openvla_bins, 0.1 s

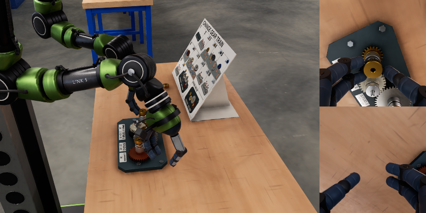R 11 127 806, 2 85 53, -79 -31 53, 38, tips 0 -28 145, 12 27 146, -12 27 147. L -62 14 1130, 3 85 53, 92 18 -34, 25, tips 0 24 145, 12 -21 147, -12 -15 146. Base. Camera 698, -2 -85 -53

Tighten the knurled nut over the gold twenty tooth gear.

128 128 128 128 128 128 77 128 128 128 128 128 128 128 128 128 128 128 128 128 128 128 72 128 127 129 128 128 128 128 126 129 128 128 128
